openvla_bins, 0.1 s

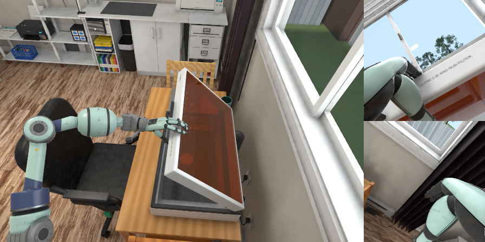R -102 395 378, -3 68 73, 100 7 -3, 96, tips 15 -12 123, 21 106 124, 4 106 125, -13 107 122. L -24 68 945, 76 54 37, -63 49 60, 96, tips 15 12 123, 21 -99 126, 4 -107 125, -12 -107 122. Camera 1173, 3 -68 -74

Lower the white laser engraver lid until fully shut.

128 128 128 128 128 128 255 128 128 128 128 128 128 128 128 128 128 128 128 116 135 137 128 125 134 255 128 128 128 128 127 128 128 128 128 128 128 128
